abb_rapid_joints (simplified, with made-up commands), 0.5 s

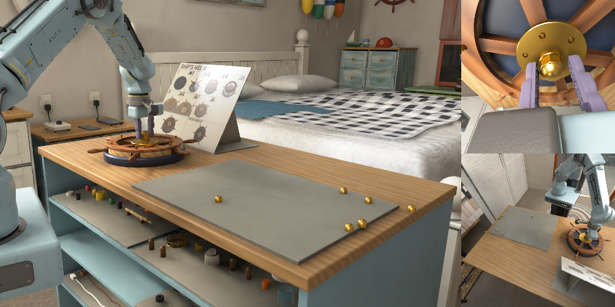R joints -38 49 8 81 -24 60 -76, 504 408 71, 0 -1 -100, 95 31 -1, 34. Torso joints 505. Base. Camera 95 -767 332, 51 82 -25, 85 -52 1
MoveAbsJ [-38.2,48.6,7.6,80.7,-23.5,60.4,-76.3], v10, fine, tool0;
g_MoveTo 33.8;
Set_torso [505.2];
Set_base [0.0,0.0,0.0];

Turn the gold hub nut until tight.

MoveAbsJ [-29.2,50.2,21.1,80.3,-37.3,62.7,-125.5], v150, fine, tool0;
Set_base [0.1,0.0,0.0];
